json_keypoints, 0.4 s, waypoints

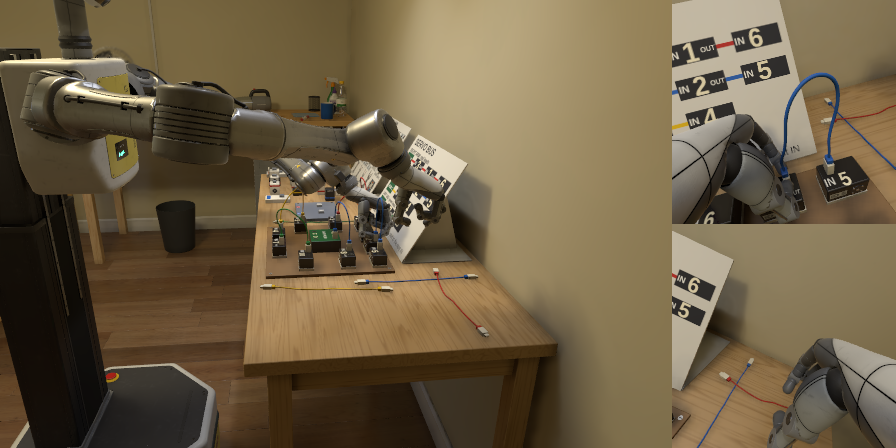R 773 -267 941, 0 21 -98, 100 -5 -1, 13, tips 16 31 122, 18 72 124, 7 47 80, -11 44 71. L 741 -17 810, 3 -38 -92, -99 -10 1, 2, tips 18 -38 121, 19 -63 123, 7 -48 68, -11 -46 60. Base. Camera 488 -1171 1285, 12 93 -35, 99 -12 1
{"right": {"points": [772.4, -292.1, 1058.5, 756.2, -266.6, 941.2, 788.8, -268.3, 940.9], "thumb": [16.4, 30.6, 122.1], "index": [17.6, 72.0, 123.9], "middle": [7.0, 46.8, 79.7], "ring": [-10.7, 43.7, 71.1]}, "left": {"points": [737.6, 29.3, 920.9, 730.5, -17.9, 810.3, 752.0, -15.8, 810.1], "thumb": [17.7, -37.7, 120.9], "index": [19.0, -62.7, 123.4], "middle": [7.2, -48.3, 67.8], "ring": [-11.2, -46.4, 60.2]}, "base": [0.0, 0.0, 0.000]}

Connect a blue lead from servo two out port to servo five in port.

{"right": {"points": [816.1, -330.2, 1020.2, 800.5, -341.3, 900.6, 833.6, -341.7, 900.9], "thumb": [15.7, 30.2, 121.4], "index": [17.5, 71.7, 123.9], "middle": [6.9, 47.4, 79.2], "ring": [-10.7, 43.9, 70.8]}, "left": {"points": [736.5, 45.5, 942.7, 727.8, -1.8, 832.1, 752.3, 0.7, 831.9], "thumb": [17.5, -34.8, 120.3], "index": [19.6, -64.6, 123.0], "middle": [7.2, -47.8, 68.3], "ring": [-11.2, -45.8, 60.5]}, "base": [0.1, -0.1, 0.000]}
